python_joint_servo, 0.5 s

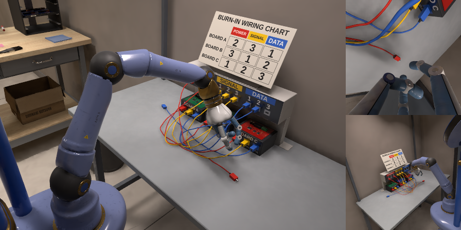R joints -18 26 -34 89 -18 59 80, 550 -194 971, 6 -53 -85, 8 -85 53, 34, tips 0 28 102, 20 12 146, -20 11 146. Torso joints 415. Base. Camera -133 -618 1569, 59 61 -53, 73 -68 3
arm.servo_j([-0.309, 0.457, -0.602, 1.553, -0.317, 1.029, 1.398])
arm.gripper.move(0.034)
arm.move_thumb(0.000, 0.028, 0.102)
arm.move_index(0.020, 0.012, 0.146)
arm.move_middle(-0.020, 0.011, 0.146)
torso.move(0.415)
base.move(0.000, 0.000, 0.000)

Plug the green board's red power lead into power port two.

arm.servo_j([-0.263, 0.611, -0.645, 1.501, -0.236, 1.091, 1.599])
arm.move_thumb(0.000, 0.029, 0.102)
